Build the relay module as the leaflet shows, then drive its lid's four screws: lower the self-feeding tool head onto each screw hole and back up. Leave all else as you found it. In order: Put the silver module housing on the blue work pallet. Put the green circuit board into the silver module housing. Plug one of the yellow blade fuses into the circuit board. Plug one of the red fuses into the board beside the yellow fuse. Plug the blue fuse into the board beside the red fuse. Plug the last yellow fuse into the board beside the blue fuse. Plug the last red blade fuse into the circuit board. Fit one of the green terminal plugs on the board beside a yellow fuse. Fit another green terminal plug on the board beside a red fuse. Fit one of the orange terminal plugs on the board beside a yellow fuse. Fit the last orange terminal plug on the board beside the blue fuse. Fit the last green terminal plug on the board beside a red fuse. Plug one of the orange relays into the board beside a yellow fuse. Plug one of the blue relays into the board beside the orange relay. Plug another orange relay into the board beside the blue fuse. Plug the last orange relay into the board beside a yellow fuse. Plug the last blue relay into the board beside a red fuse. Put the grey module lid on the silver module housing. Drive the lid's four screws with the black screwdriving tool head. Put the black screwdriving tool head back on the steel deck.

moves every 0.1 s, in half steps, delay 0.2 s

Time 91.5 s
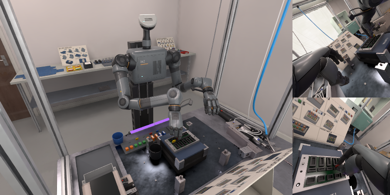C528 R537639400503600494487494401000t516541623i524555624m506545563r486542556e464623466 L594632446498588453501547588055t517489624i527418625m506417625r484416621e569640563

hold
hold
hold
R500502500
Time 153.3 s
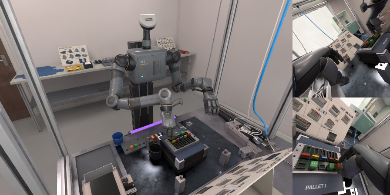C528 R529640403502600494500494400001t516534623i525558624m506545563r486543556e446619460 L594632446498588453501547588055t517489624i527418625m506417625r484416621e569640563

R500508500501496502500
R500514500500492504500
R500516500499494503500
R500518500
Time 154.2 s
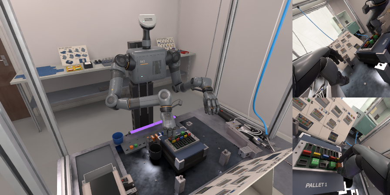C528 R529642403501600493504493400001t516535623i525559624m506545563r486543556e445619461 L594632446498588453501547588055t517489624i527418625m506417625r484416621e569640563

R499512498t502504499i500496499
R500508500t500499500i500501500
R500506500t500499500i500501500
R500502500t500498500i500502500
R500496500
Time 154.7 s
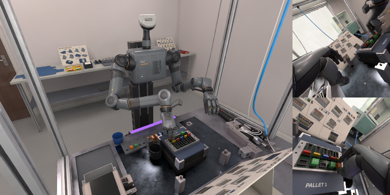C528 R529642403501600493504493400002t516534623i525560624m506545563r486543556e445619461 L594632446498588453501547588055t517489624i527418625m506417625r484416621e569640563

R500488500i500502500
R500474500t500499500
R496466500
R471478504500498500500t500498500m500499503r500499502
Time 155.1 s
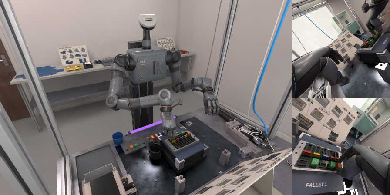C528 R529641403500600494504494400005t516532623i525562624m506545563r486543556e445619460 L594632446498588453501547588055t517489624i527418625m506417625r484416621e569640563

R438498507503498501500t501498500i500501500m500500506r500498506e443502512
R413508511i500501501m500500506r500498508e422504523
R404510514503498501500t501498501i500501501m500500506e412504535
R400512516504496500500i500501501m500499505r500500504
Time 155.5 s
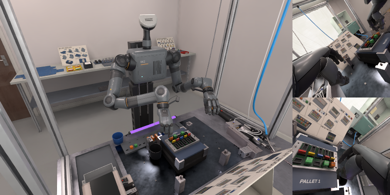C528 R522637404500600495505495400007t516530623i525562624m506544566r487541559e439618461 L595632446498588453501547588055t517489624i527418625m506417625r484416621e569640563

R400514516m500499504r500500503
R402520515503498501500
R404526514503498501500m500500502
R407536512503498501500m500500501
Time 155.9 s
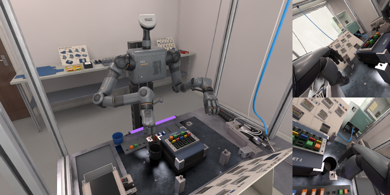C528 R500639407501600497507497400009t516528624i525564625m506544573r487540566e419619470 L594632446498588453501547588055t517489624i527418625m506417625r484416621e569640563

R413548511503498501500
R430560509503498501500e449482554
R449566506
R472558503
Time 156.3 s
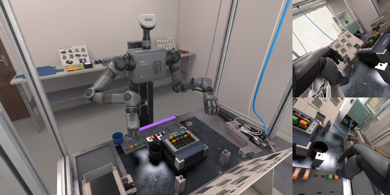C528 R480647410501600499509499400009t516528624i525564625m506544575r487540567e403616485 L594632446498588453501547588055t517489624i527418625m506417625r484416621e569640563

R489544501
R498522501
R500506500
R500500500
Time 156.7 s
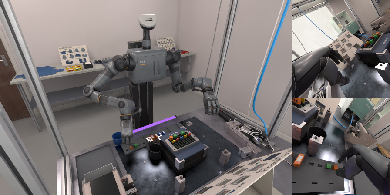C528 R472660411500600499510499400009t516528624i525564625m506544575r487540567e398615491 L594632446498588453501547588055t517489624i527418625m506417625r484416621e569640563

hold
R500502500t500499500i500502500
R500510496
R501520493503498501500
R502522495
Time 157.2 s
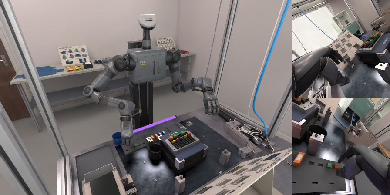C528 R472661411500600499509499400010t516528624i525565625m506544575r487540567e398615492 L594632446498588453501547588055t517489624i527418625m506417625r484416621e569640563

R501518497
R500510500
hold
hold
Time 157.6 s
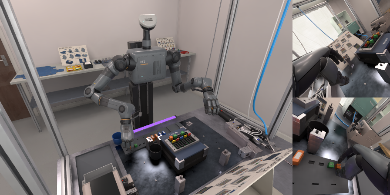C528 R473665410500600501510501401011t516527624i525566625m506544575r487540567e400616491 L594632446498588453501547588055t517489624i527418625m506417625r484416621e569640563

hold
Rt501504500i500496500
Rt500506500i499493500
Rt500506500
Rt500506500i499493500
Rt501501499i500497499
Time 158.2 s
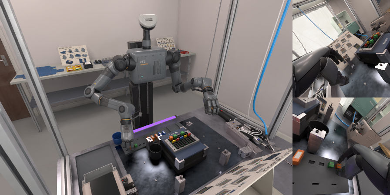C528 R473665410500600501510501401006t517530624i525563626m506544575r487540567e400617491 L594632446498588453501547588055t517489624i527418625m506417625r484416621e569640563

Rt501508497i499491496m500500499r500500499
Rt502515495i499485494m500500497r500500497
Rt502520493i498482492
Rm500500497r500500497
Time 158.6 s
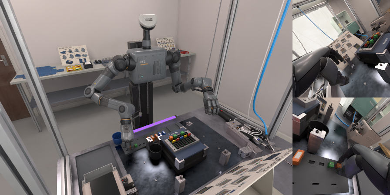C528 R473665410500600501510501401003t517532624i525559625m506544575r487540567e400617491 L594632446498588453501547588055t517489624i527418625m506417625r484416621e569640563

Rm500500497r500500497
Rm500500497r500500497
R498490501m500500497r500500497
R500476500
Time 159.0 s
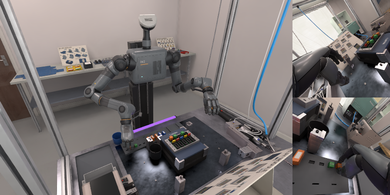C528 R473665410500600501510501401000t515534623i524558625m506544571r487540563e400617491 L594632446498588453501547588055t517489624i527418625m506417625r484416621e569640563

R504454498t504517494m500500497r500501497
R512436501
R531426499e508488464
R554428499500500500500t506517494m500500497r500501498
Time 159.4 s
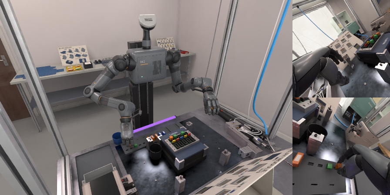C528 R473660410500600500510500401000t514534623i524558625m506544568r487541559e399615490 L594632446498588453501547588055t517489624i527418625m506417625r484416621e569640563

R576444499
R591462497
R599470495
R602474496
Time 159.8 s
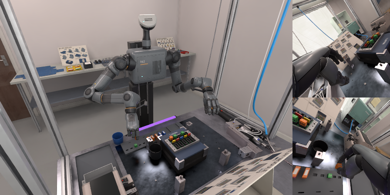C528 R484645410500600500510500401000t515534623i524558625m506544564r487542557e405615481 L594632446498588453501547588055t517489624i527418625m506417625r484416621e569640563

R601476499
R601476499
R600476497e587494455
R598474498e587488459
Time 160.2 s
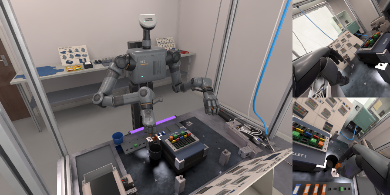C528 R506639409500600500510500400000t515534623i524558625m506544564r486542556e424619468 L594632446498588453501547588055t517489624i527418625m506417625r484416621e569640563

R598476498e591486466
R597482499499500498500e587484472
R576502499t507517494i499482492m500501500r500501500
R549524499
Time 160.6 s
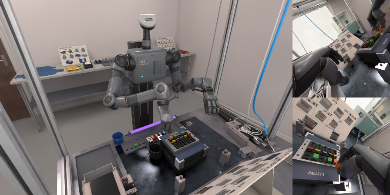C528 R528634408499600501510501400000t515534623i524558625m506544564r486542556e444617458 L594632446498588453501547588055t517489624i527418625m506417625r484416621e569640563

R522530500
R503524501
hold
R498504501
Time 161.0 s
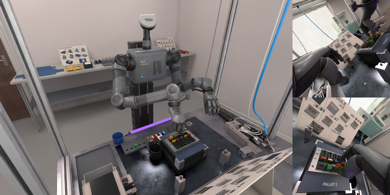C528 R540637408500600500510500400001t516534623i524558625m506545563r486543556e454616457 L595632446498588453501547588055t517489624i527418625m506417625r484416621e569641563

hold
hold
R500502500496498500500
R501504502491496500500
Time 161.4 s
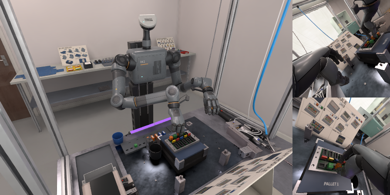C528 R540639408500600500510500400001t517534623i524558625m506545563r486543556e454616458 L594632446498588453501547588055t517489624i527418625m506417625r484416621e569641563

R501506502
R499506503497500499500
hold
R500502500
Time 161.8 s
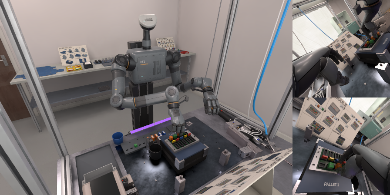C528 R540640409500600496512496401001t517534623i524558625m506545563r486543556e453617458 L594632446498588453501547588055t517489624i527418625m506417625r484416621e569641563

hold
R500500500
R500500500
R500506500
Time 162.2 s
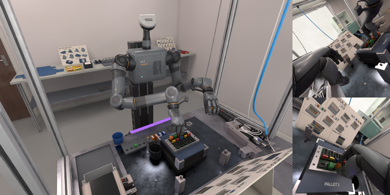C528 R540640409500600495511495401001t517534623i524558625m506545563r486543556e452617458 L594632446498588453501547588055t517489624i527418625m506417625r484416621e569641563

R500514500502498499500
R500516500
R498516501
R500516500
R500516500
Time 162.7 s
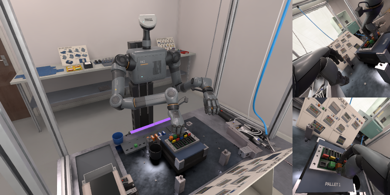C528 R540642408501600496512496401001t517533623i524558625m506545563r486543556e452618459 L594632446498588453501547588055t517489624i527418625m506417625r484416621e569640563

hold
hold
R500510500t502509498i499491497
R500506500t500501500i500499500
R500504500t500499500i500501500
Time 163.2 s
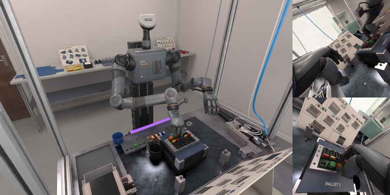C528 R540642409502600495512495401001t517534623i524558624m506545563r486543556e452618459 L594632446498588453501547588055t517489624i527418625m506417625r484416621e569640563

R498500501t500499500i500502500
R500494500t500498500i500502500
R500488500t500497500i500503500
R500472500
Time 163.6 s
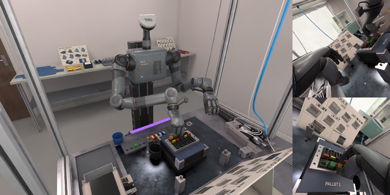C528 R540642409501600496512496401004t516532623i525560625m506545563r486543556e452618459 L594632446498588453501547588055t517489624i527418625m506417625r484416621e569641563

R495464503t501499500
R471472504i500502500m500499503r500499502e476494497
R441486504t501500500m500499507r500499505e448500505
R415494506503502501500m500498507r500499505e429506515
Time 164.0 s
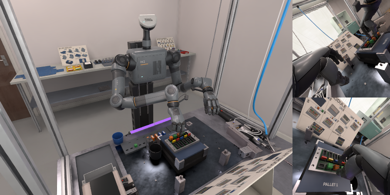C528 R540637409501600496512496401008t516529623i525562625m506545564r486543556e453617458 L594632446498588453501547588055t517489624i527418625m506417625r484416621e569641563

R402494506t500499500m500500506r500499505e419508522
R400494507m500500505r500499505e415504527
R400498507503500501500r500499504
R398502508503502501500r500499503
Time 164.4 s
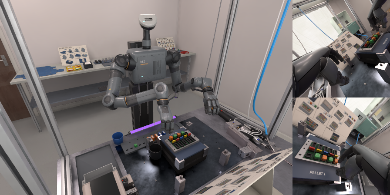C528 R523634410501600497511497401007t517529623i525564625m506543571r487542562e438618461 L594632446498588453501547588055t517489624i527418625m506417625r484416621e569640563

R398506508
R403518508503502501500
R407534508504502503500
R418554507
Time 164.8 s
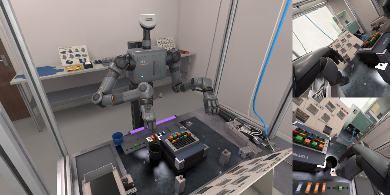C528 R501635412501600498511498401008t517529623i525564625m506543574r487540566e418618470 L594632446498588453501547588055t517489624i527418625m506417625r484416621e569640563

R431568507e441488560
R451576505
R470576502
R488564502
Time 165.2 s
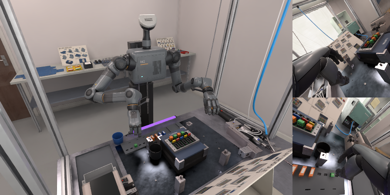C528 R482646413500600500510500401008t517529623i525564625m506543574r487540566e403615484 L594632446498588453501547588055t517489624i527418625m506417625r484416621e569640563

R496546502
R498522501
hold
R500500500
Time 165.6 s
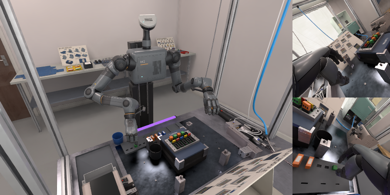C528 R478659414500600500510500401008t517529623i525564625m506543574r487540566e401617490 L594632446498588453501547588055t517489624i527418625m506417625r484416621e569640563

hold
R502502499
R504510498
R505520497502498499500
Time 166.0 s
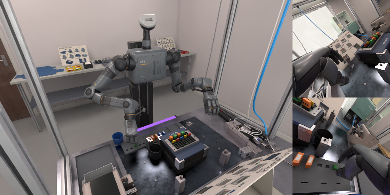C528 R478660414500600500510500400008t517529623i525564625m506543574r487540566e401617490 L594632446498588453501547588055t517489624i527418625m506417625r484416621e569640563

R504522498
R502518499500498500500
R500510500
hold
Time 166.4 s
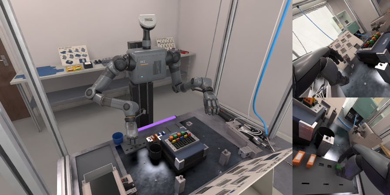C528 R479664413500600500511500401008t517529623i525564625m506543574r487540566e402618490 L594632446498588453501547588055t517489624i527418625m506417625r484416621e569640563

R498500501
hold
R500500500t500502500i500497500
Rt500504500i500495500
hold
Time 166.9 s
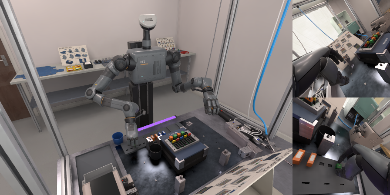C528 R479665413500600500511500401008t517529623i525564625m506543574r487540566e402618490 L594632446498588453501547588055t517489624i527418625m506417625r484416621e569640563

Rt500504500i500495500
Rt500499500i500499500
Rt501506498i500492497m500500499r500500499
R500498500t502513496i499486494m500500497r500500497
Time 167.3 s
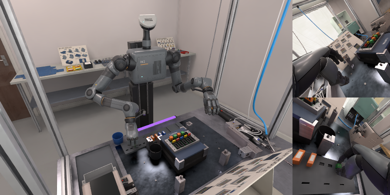C528 R479665413500600500511500401003t517531623i525560625m506543574r487540566e402618490 L594632446498588453501547588055t517489624i527418625m506417625r484416621e569640563

R500490500t502518494i499484493
R500478500m500500497r500500497
R503460501i499484494m500500497r500500497
R512442501t504516495m500500497e500486478
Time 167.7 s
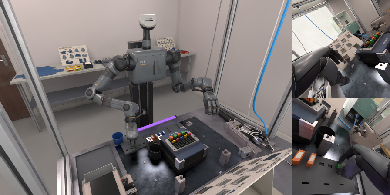C528 R479664413500600500511500401001t516533623i524557624m506543572r487540564e402618490 L594632446498588453501547588055t517489624i527418625m506417625r484416621e569640563

R530430500i499484493m500500497r500500497
R549428499m500500497
R571442501m500500497r500501497
R586460500
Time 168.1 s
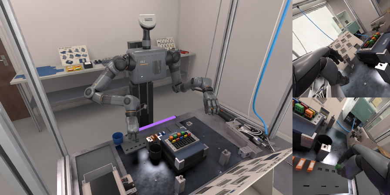C528 R482652413500600500511500401001t515533623i524557625m506543568r487540561e403616486 L594632446498588453501547588055t517489624i527418625m506417625r484416621e569640563

R592474499501502502500t505517495m500501498r500501498
R595476500
R595478500
R595478500m500501499r500501499e582498455
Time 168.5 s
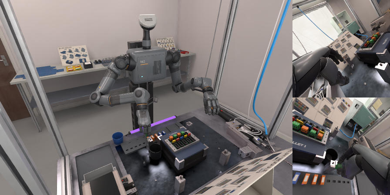C528 R500643413500600500511500401001t515533623i524557624m506544565r487541558e417620473 L594632446498588453501547588055t517489624i527418625m506417625r484416621e569640563

R593478501e582492459
R594480503e585492464
R593480501e586488471
R593478501499500498500e587484477
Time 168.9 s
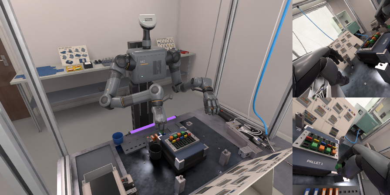C528 R521638413499600500510500401001t515534623i524557624m506545564r486542557e436620463 L594632446498588453501547588055t517489624i527418625m506417625r484416621e569640563

R594478503e587478481
R590482503t506516495e583476486
R569504502e559486496
R543530500e531498504
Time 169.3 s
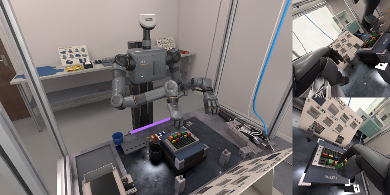C528 R541633414499600500510500401001t515534623i524557624m506545564r486542556e456616458 L594632446498588453501547588055t517489624i527418625m506417625r484416621e569640563

R519534501
R503522501
R498512501
hold
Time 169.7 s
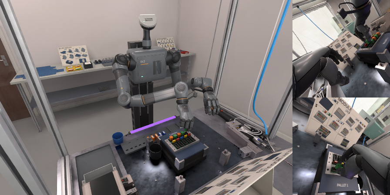C528 R552637414500600500510500401002t516533623i524558624m506545564r486542556e465615458 L595632446498588453501547588055t517489624i527418625m506417625r484416621e569640563

hold
hold
R498502501500504500500
R498504501500506500500
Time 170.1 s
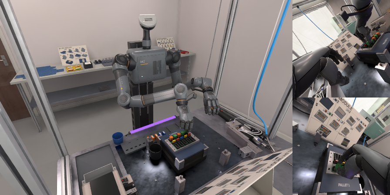C528 R552638414500600500510500401002t516533623i524558624m506545564r486542556e464615458 L594632446498588453501547588055t517489624i527418625m506417625r484416621e569640563

R499506503
R498508501500502500500
hold
hold
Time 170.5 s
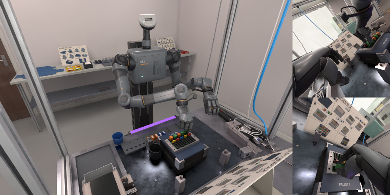C528 R552639415500600500508500400002t516533623i524558624m506545564r486542556e465616459 L594632446498588453501547588055t517489624i527418625m506417625r484416621e569640563

hold
R501506502
R501512502499500503500
R500516500
